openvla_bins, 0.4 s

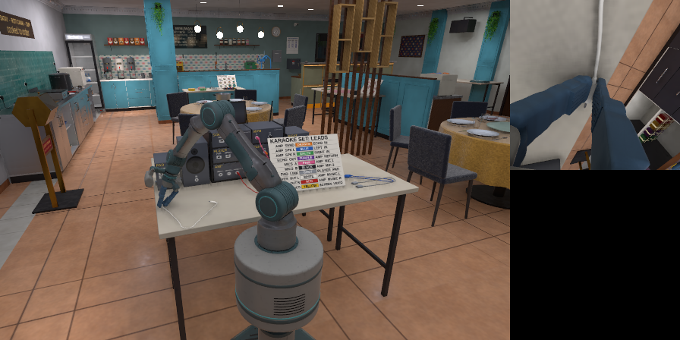R -463 170 1516, -36 91 22, -83 -19 -53, 7. Base. Camera 1511, -1 -93 -36

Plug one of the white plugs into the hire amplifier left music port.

123 128 130 128 137 131 22 128 128 128
